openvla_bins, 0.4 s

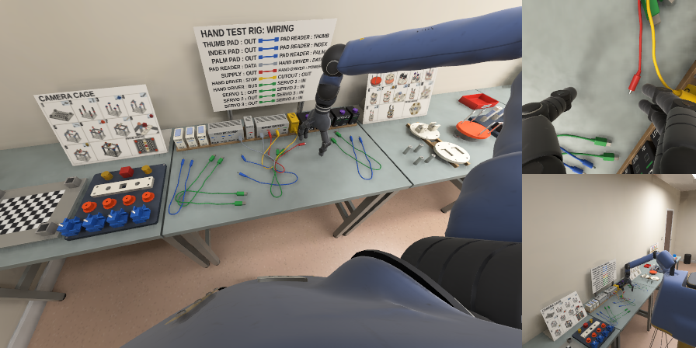R 248 -147 841, 1 62 78, -49 -68 54, 110, tips 0 -67 177, 15 65 178, -15 65 178. Base. Head -12 52. Camera 615, 0 -61 -79

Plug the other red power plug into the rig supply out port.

128 133 136 129 127 129 185 128 128 128 128 128 128 128 128 128 128 128 128 128 128
